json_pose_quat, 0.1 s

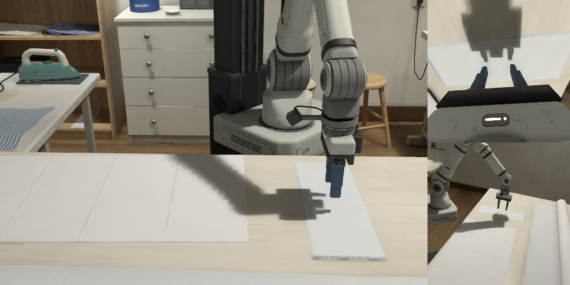R 438 -293 925, 0 1 -100, -71 70 0, 50. Camera 933 -1035 1428, -69 59 -43, 66 75 -2
{"arm": {"position": [0.438, -0.293, 0.925], "rotation": [0.001, -0.385, 0.923, 0.002], "gripper": 0.050}}

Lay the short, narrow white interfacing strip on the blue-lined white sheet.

{"arm": {"position": [0.438, -0.293, 0.922]}}
